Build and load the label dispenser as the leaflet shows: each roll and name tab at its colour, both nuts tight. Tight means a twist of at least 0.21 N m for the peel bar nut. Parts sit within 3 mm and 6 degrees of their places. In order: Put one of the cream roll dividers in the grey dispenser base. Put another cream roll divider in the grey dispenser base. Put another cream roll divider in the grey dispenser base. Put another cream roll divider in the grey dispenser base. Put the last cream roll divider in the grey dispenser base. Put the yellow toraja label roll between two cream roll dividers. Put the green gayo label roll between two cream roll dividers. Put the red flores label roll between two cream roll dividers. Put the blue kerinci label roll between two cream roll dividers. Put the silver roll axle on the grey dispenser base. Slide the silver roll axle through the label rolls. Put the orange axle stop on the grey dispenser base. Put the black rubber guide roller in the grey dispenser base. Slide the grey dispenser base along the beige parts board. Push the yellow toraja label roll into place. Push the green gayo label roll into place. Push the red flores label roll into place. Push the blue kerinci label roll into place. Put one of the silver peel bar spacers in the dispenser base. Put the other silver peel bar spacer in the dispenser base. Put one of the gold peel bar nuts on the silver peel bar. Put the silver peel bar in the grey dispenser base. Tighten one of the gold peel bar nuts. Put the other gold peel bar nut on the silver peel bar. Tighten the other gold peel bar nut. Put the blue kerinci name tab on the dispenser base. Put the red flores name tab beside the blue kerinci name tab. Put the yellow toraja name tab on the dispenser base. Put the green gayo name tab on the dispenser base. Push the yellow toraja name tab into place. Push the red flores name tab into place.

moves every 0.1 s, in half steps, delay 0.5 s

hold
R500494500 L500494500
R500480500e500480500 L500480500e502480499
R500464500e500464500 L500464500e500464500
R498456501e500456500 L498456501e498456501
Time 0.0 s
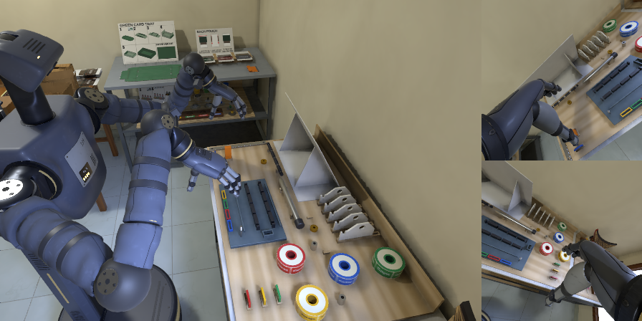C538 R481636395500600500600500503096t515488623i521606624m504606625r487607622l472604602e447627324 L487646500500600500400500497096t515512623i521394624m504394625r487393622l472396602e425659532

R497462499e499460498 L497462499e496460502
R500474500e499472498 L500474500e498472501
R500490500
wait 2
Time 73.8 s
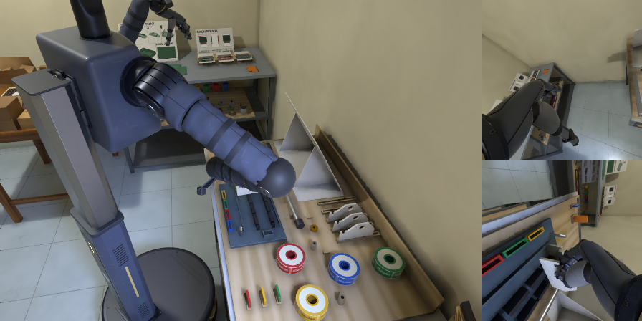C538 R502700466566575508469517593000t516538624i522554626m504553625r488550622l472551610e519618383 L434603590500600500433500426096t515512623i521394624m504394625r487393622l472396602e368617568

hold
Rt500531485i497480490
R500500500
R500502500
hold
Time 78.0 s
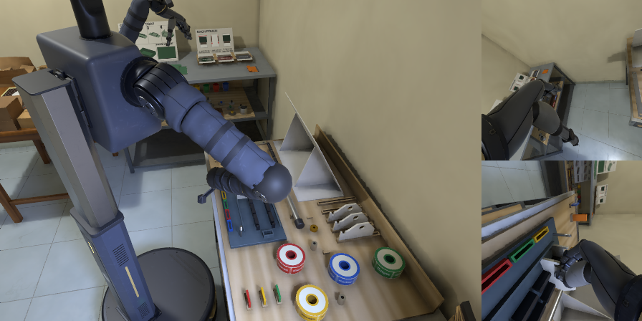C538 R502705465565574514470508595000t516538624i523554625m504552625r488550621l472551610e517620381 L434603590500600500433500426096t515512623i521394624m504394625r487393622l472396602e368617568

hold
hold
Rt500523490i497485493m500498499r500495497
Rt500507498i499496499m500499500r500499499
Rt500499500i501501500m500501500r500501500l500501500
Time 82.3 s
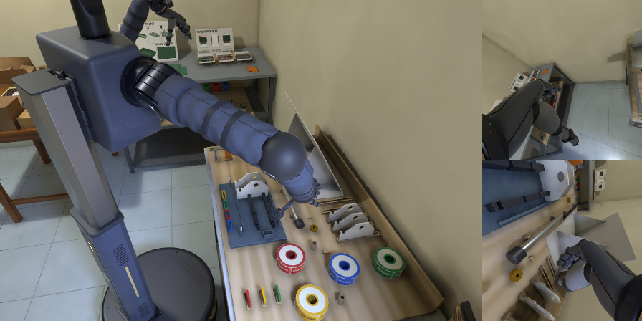C538 R565694438563576514470508595017t515530624i521563625m504563625r488563621l472565610e519591368 L434603590500600500433500426096t515512623i521394624m504394625r487393622l472396602e368617567

hold
hold
hold
hold
R504504500
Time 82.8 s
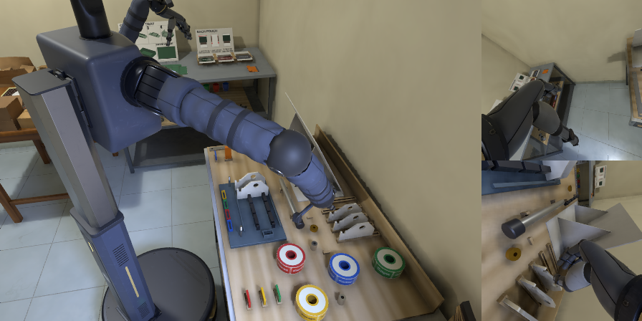C538 R576697436563576514470507595017t515530624i521563625m504563625r488563621l472565610e522593373 L434603590500600500433500426096t515512623i521394624m504394625r487393622l472396602e368617568

R508510499
R513520501
R516530502
R519532503
R522530502
R520528502
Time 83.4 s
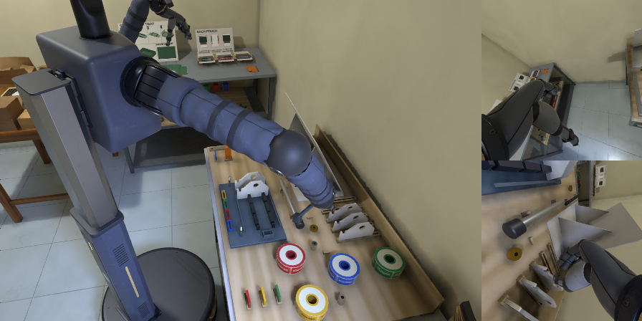C538 R577697436563576514470507595017t515530624i521563625m504563625r488563621l472565610e522593373 L434603590500600500433500426096t515512623i521394624m504394625r487393622l472396602e368617568

R518528506
R512524504
R511514500
R506506500
hold
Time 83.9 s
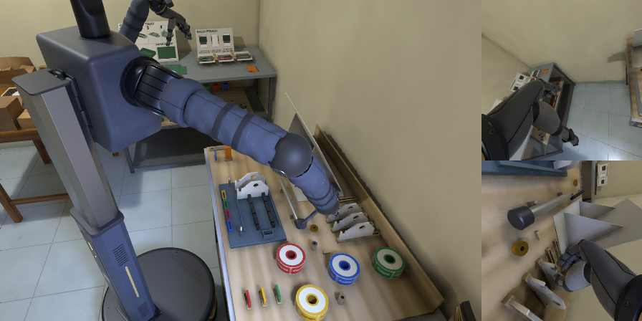C538 R582705436563576514470507595017t515530624i521563625m504563625r488563621l472565610e525599379 L434603590500600500433500426096t515512623i521394624m504394625r487393622l472396602e368617568

hold
hold
Rt500505500i500496500m500496500r500496500l500494500
hold
Rt500505500i500496500m500496500r500496500l500494500
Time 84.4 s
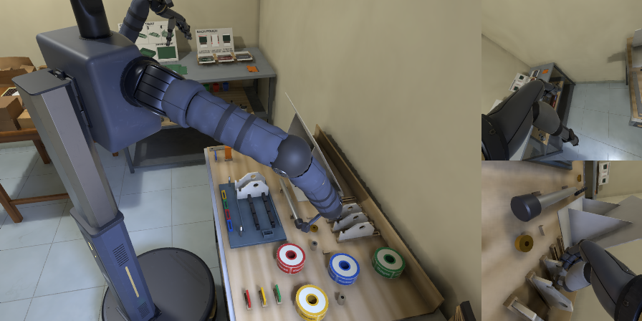C538 R585709437563576514470507595017t515530624i521563625m504563625r488563621l472565610e526604385 L434603590500600500433500426096t515512623i521394624m504394625r487393622l472396602e368617568

Rt500505500i500495500m500496500r500495500l500494500
Rt500504500m500496500l500494500
Rt500504500i500495500m500496500r500495500
Rt500499500i500500499m500495501r500495500
Ri500500499m500495500
Rt501509497i500495498m500499499r500496500l500498500
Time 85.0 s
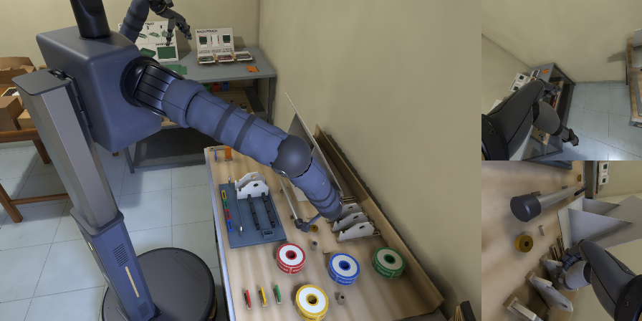C538 R585709437563576514470508595008t515536624i521559625m504558625r488559621l472559610e526604385 L434603590500600500433500426096t515512623i521394624m504394625r487393622l472396602e368617568

Rt502524491i499488496m501498497
Rt504535484i499482494m501495496
R500500500t504535482i498481492m501492495r501494497
Rt504533483i497480491
R498498496m500492496
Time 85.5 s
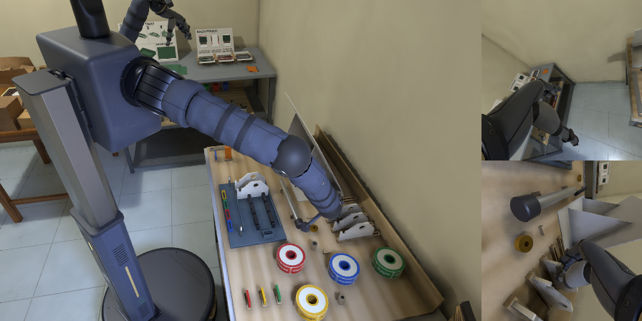C538 R584709437563576514470508595004t515535625i521556625m504552626r488551622l472553610e526604385 L434603590500600500433500426096t515512623i521394624m504394625r487393622l472396602e368617568

R500490494t501534482m500494497
R496478495i493480490
R488466496e500466478
R474456494
R458448491
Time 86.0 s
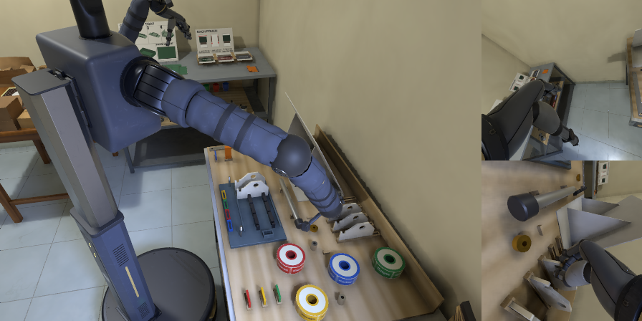C538 R585708438564576514470507595000t518539625i527554626m504553624r487551622l472552610e526604385 L434603590500600500433500426096t515512623i521394624m504394625r487393622l472396602e368617568

R443454493t501531484i502477489m501493497r500498499
R429472501500500500500
R418486505
R414492507t499531484i501476489
R412492508
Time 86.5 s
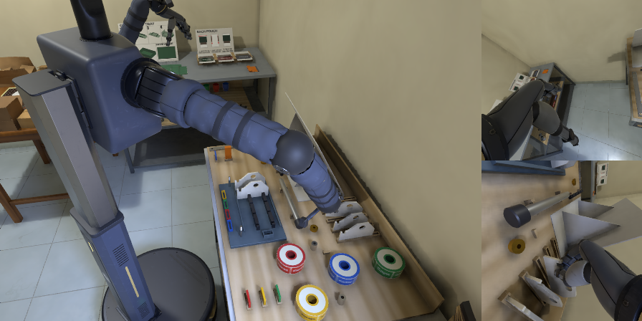C538 R581701436563576514470508595000t518541624i517557626m504553624r488547620l472552610e525597379 L434603590500600500433500426096t515512623i521394624m504394625r487393622l472396602e369617568

R411494510
R410496513
R410496513t498530484
R412498517
R413502525
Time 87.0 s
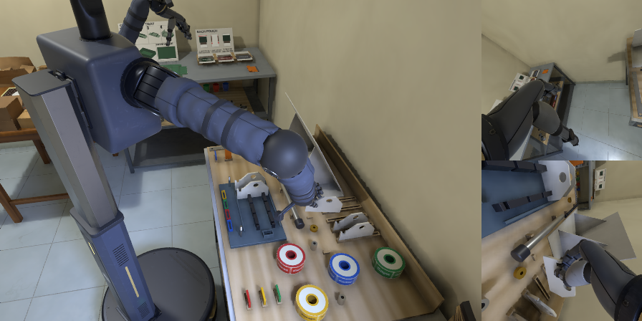C538 R561695436563576514470508595000t518541624i519557626m505553624r487547620l472552610e519590368 L434603590500600500433500426096t515512623i521394624m504394625r487393622l472396602e369617568

R413506531
R414508533t497530484i500476488r501498500
R414508533
R414508533
R422510530
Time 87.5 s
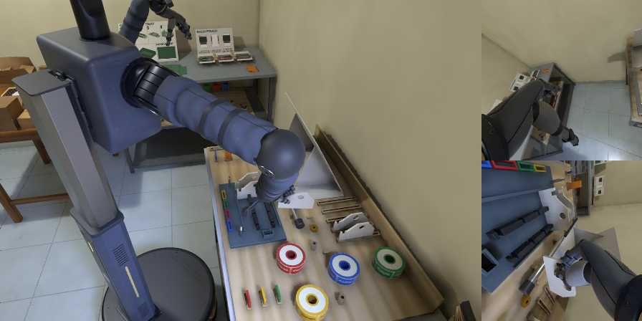C538 R537694440564576514470508595000t518541624i519557626m505553624r487548620l472552610e518588365 L434603590500600500433500426096t515512623i521394624m504394625r487393622l472396602e369617568

R431510526t496530484i498478489m500493496
R449510519
R474510511
R493508503t496530485i499477489
R498504501
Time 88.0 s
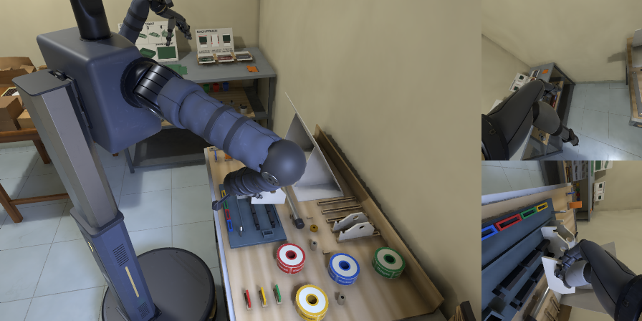C538 R513696449563576514470508595000t518541624i522556626m505553625r488550622l472552610e520597371 L434603590500600500433500426096t515512623i521394624m504394625r487393622l472396602e369617568

hold
R500500500
hold
Rt496531484i497479490m500494497r501494497
hold
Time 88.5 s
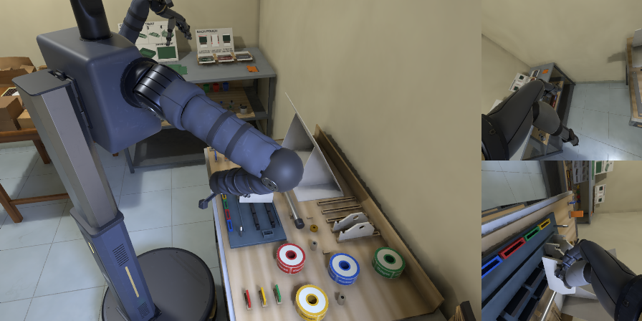C538 R505698452564576514470508595000t517540624i521556626m505553625r488550622l472552610e520606375 L434603590500600500433500426096t515512623i521394624m504394625r487393622l472396602e369617568

hold
R500500500501498497500
R497500499500498496500
R495502498501496493500
R495502498503494492500
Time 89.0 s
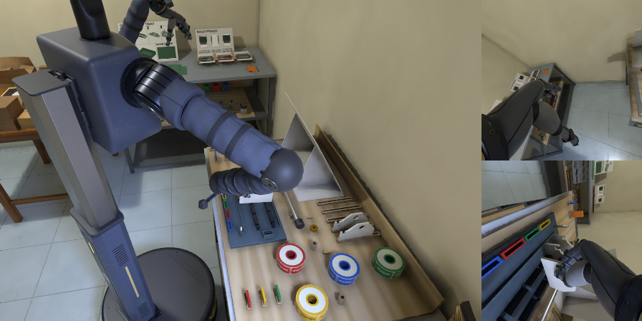C538 R505698452563576514470508595000t517540624i522555626m505553625r488550622l472552610e520606376 L434603590500600500433500426096t515512623i521394624m504394625r487393622l472396602e369617568

R497502497502494495500
R499502498500496496500
hold
hold
Rt495531484i498478489r501494497
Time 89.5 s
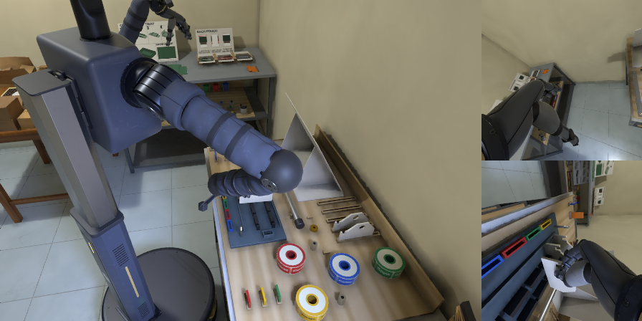C538 R504699452566573516468508594000t517540624i522555626m505553625r488550622l472552610e520607376 L434603590500600500433500426096t515512623i521394624m504394625r487393622l472396602e369617568

hold
hold
R500500500
R500502500
R498502501497498499500
hold
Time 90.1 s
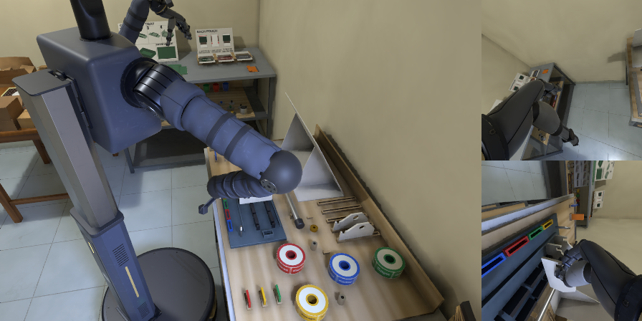C538 R504699452567572518466508594000t516540624i521555626m505553625r488550622l472552610e520608376 L434603590500600500433500426096t515512623i521394624m504394625r487393622l472396602e369617568

R498500501500500500500
R500500500t495530485i499477489m500495498r501494496
hold
R500502500
hold
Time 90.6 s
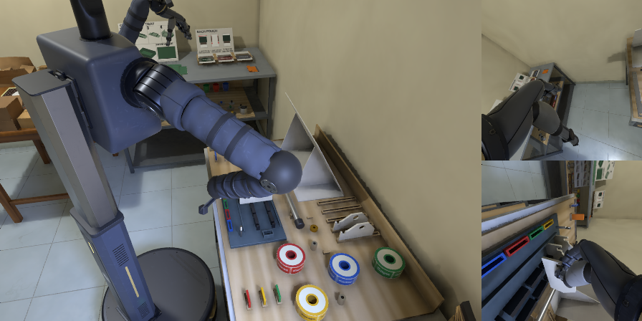C538 R504699452567572518465509593000t516540624i520555625m505553625r488550622l472552610e520608376 L434603590500600500433500426096t515512623i521394624m504394625r487393622l472396602e369617568

hold
R500502500
hold
R499502498
R499504498
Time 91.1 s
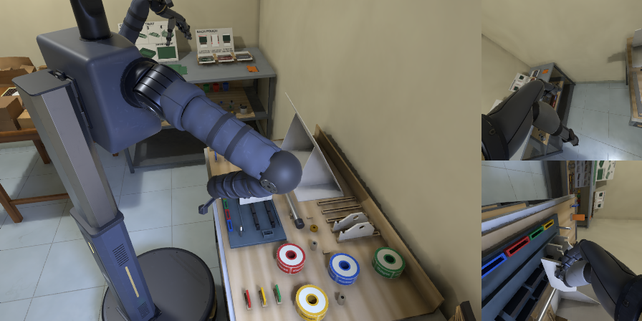C538 R504700452567572518465509593000t516539624i522555625m504553625r487550621l472552610e520608376 L434603590500600500433500426096t515512623i521394624m504394625r487393622l472396602e369617568

R499506498
R500500500
hold
R502500499
hold
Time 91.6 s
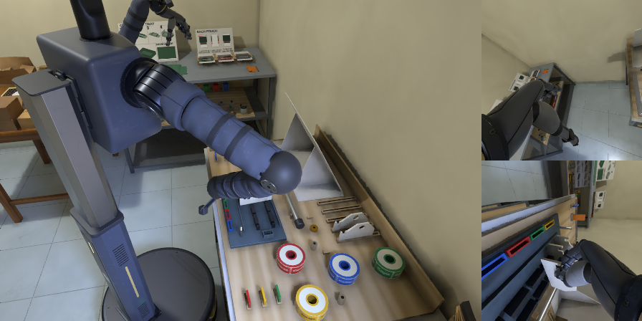C538 R504700452567572518465509593000t516539624i522554625m504553625r487550621l472552610e520608376 L434603590500600500433500426096t515512623i521394624m504394625r487393622l472396602e369617568

hold
hold
hold
hold
hold
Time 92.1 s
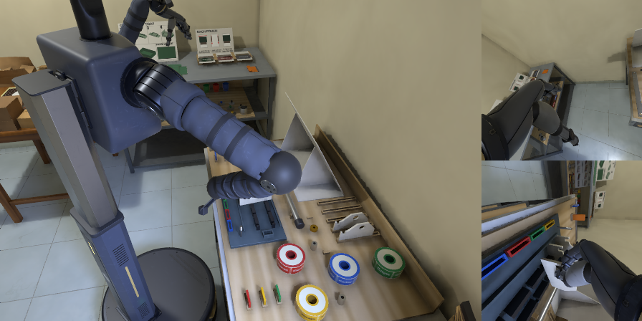C538 R504700452567572518465509593000t515539624i522554625m504553625r487550621l472552610e520608376 L434603590500600500433500426096t515512623i521394624m504394625r487393622l472396602e369617568

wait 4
R500500500500502500500
hold
R500500500500502500500
R500500500500502500500
R500500500500504500500
hold
R500500500500502500500
hold
R500500500500502500500
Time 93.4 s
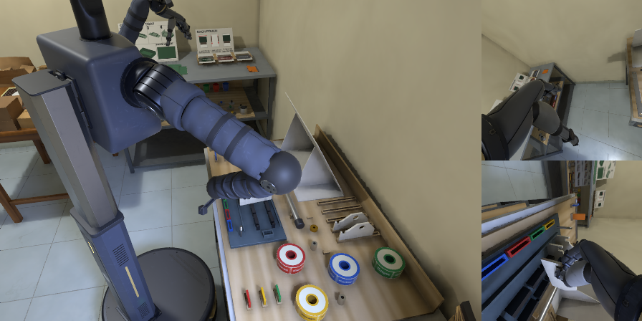C538 R504700452568572517467509594000t515539624i522554625m504553625r487550621l472552610e520609376 L434603590500600500433500426096t515512623i521394624m504394625r487393622l472396602e369617568

hold
R498502501500504500500
hold
hold
R500500500500502500500
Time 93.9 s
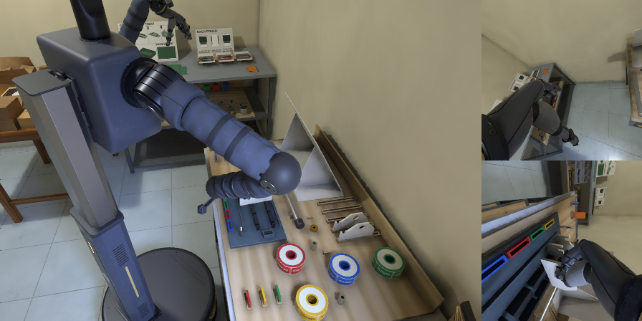C538 R504700452568572516469509595000t515539624i522554625m504553625r487550621l472552610e520609376 L434603590500600500433500426096t515512623i521394624m504394625r487393622l472396602e369617568

hold
hold
hold
hold
R500502500t494531484i497478488m500496498r502493496
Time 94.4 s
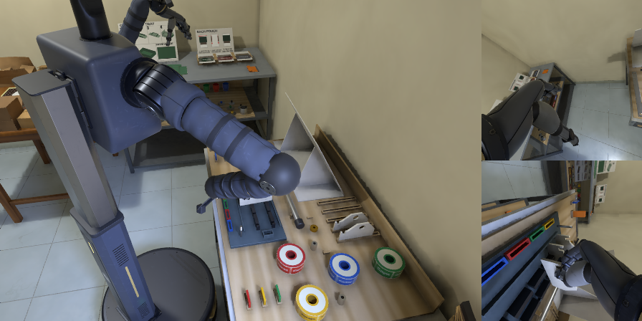C538 R504701452568572514471509595000t515539624i522554625m504553625r487550621l472552610e520610377 L434603590500600500433500426096t515512623i521394624m504394625r487393622l472396602e369617568

hold
hold
Rr501494497
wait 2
R502500499500502500500
R503502501498502501500
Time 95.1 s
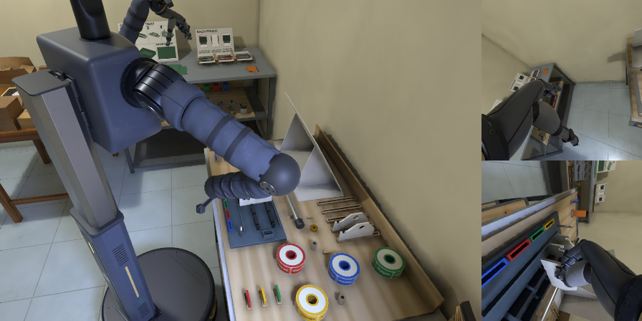C538 R504701452568572514471509595000t515539624i522554625m504553625r488550621l472552610e520611377 L434603590500600500433500426096t515512623i521394624m504394625r487393622l472396602e369617568

hold
R500502500498500501500
R500502500498502501500
R500502500
R500502500498500501500
R500504500
R500506500
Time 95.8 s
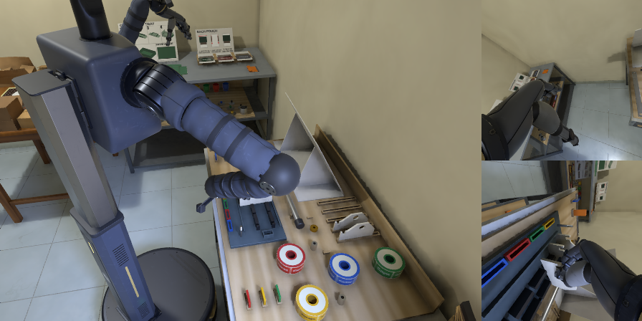C538 R504701452568572512472509596000t515539624i522554625m504553625r488551621l472552610e520611377 L434603590500600500433500426096t515512623i521394624m504394625r487393622l472396602e369617568

R499508498
R500508500
R500506500
R500506500
R500506500
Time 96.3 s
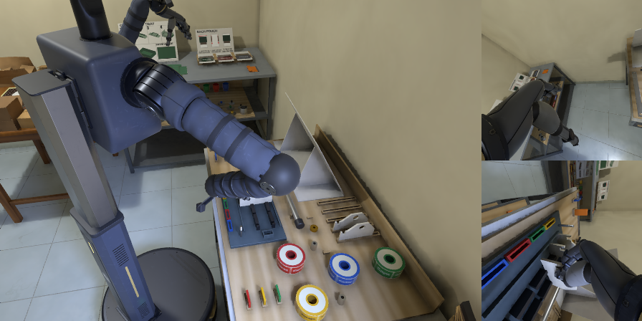C538 R504702452568573511473511596000t515539624i522554625m504553625r488551621l472552610e520611378 L434603590500600500433500426096t515512623i521394624m504394625r487393622l472396602e369617568

R500508500
R500508500
R502508499t495531485i497477488m500497499r501494497
R502510499
hold
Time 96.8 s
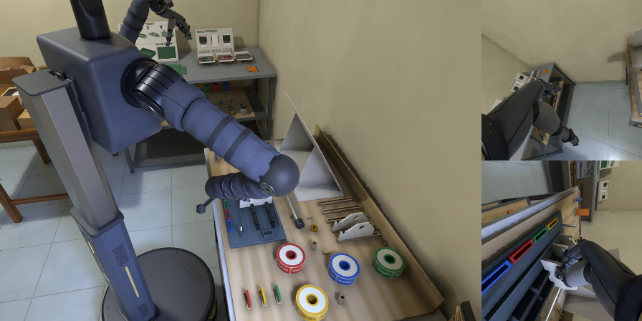C538 R504704452568573511473511596000t515539624i522554625m504553625r488551621l472552610e520613379 L434603590500600500433500426096t515512623i521394624m504394625r487393622l472396602e369617568

R502500499
hold
hold
hold
Rt497531485r501495498
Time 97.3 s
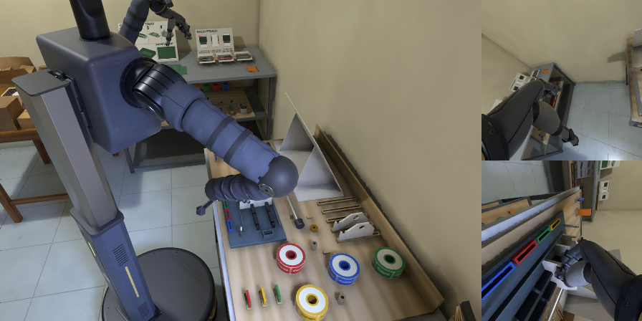C538 R504706452568573511473511596000t514539624i521554625m504553625r488551621l472552610e519614379 L434603590500600500433500426096t515512623i521394624m504394625r487393622l472396602e369617568

hold
R500500500
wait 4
Rt499528487i499479489r500496498
Rt498513495i500490496m500498499r500498499
Rt500499500i500501500m500501500r500501500
Rt499498500i499502500m500502500r500502500l500502500
Rt499498500i499503500m500503500r500503500l500504500
Rt499497500i500503500m500504500r501504500l500505500
Rt500494500i500507500m500507500r500508500l499512500
Rt501495500i501505500r500509500l500507500
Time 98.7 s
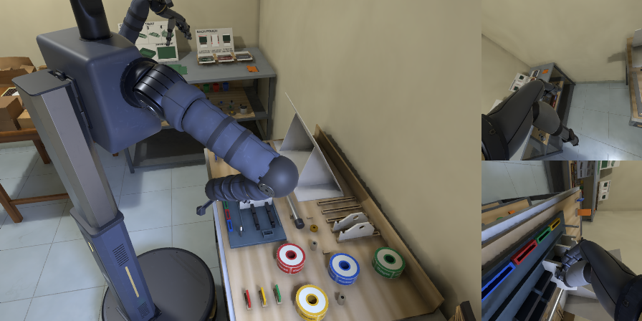C538 R504706452568573511473511596000t515538625i521554625m504553625r488551621l472552610e519614379 L434603590500600500433500426096t515512623i521394624m504394625r487393622l472396602e369617568

Rr499507500l500506500
Rl500503500
Rt500500499
hold
hold
